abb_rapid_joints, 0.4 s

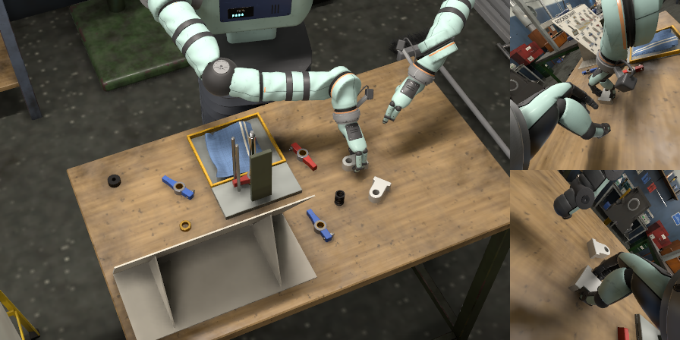R joints 92 0 -74 68 70 -95 109, 507 191 17, 1 0 -100, 99 15 1, 27, tips 14 19 104, 17 59 105, 3 58 105. L joints 53 100 -48 118 129 -50 9, 442 283 104, -16 -23 -96, -82 58 0, 20, tips 13 -17 104, 12 -63 105, 5 -36 62. Torso joints 209. Base. Camera 1665 -211 1549, -60 8 -79, 14 99 -1
T_ROB_R: MoveAbsJ [92.4,0.2,-73.8,67.7,70.0,-95.2,109.2], vmax, fine, tool0;
T_ROB_R: g_MoveTo 26.6;
T_ROB_R: Set_thumb [14.3,19.1,104.4];
T_ROB_R: Set_index [17.0,58.5,105.2];
T_ROB_R: Set_middle [3.3,58.1,104.6];
T_ROB_L: MoveAbsJ [53.3,99.6,-48.1,118.3,129.4,-49.6,8.7], vmax, fine, tool0;
T_ROB_L: g_MoveTo 20.2;
T_ROB_L: Set_thumb [12.7,-16.7,104.1];
T_ROB_L: Set_index [12.3,-62.6,105.2];
T_ROB_L: Set_middle [5.1,-36.5,62.0];
Set_torso [208.7];
Set_base [0.0,0.0,0.0];

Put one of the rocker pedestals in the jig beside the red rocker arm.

T_ROB_R: MoveAbsJ [92.4,0.2,-73.8,67.6,70.0,-95.2,109.2], vmax, fine, tool0;
T_ROB_R: g_MoveTo 26.2;
T_ROB_R: Set_thumb [13.9,18.6,104.4];
T_ROB_R: Set_index [17.2,59.2,105.3];
T_ROB_R: Set_middle [3.3,59.1,104.5];
T_ROB_L: g_MoveTo 39.3;
T_ROB_L: Set_thumb [12.7,-2.0,104.1];
T_ROB_L: Set_index [12.3,-76.9,105.2];
T_ROB_L: Set_middle [5.0,-36.6,62.2];
Set_base [0.1,0.0,0.0];
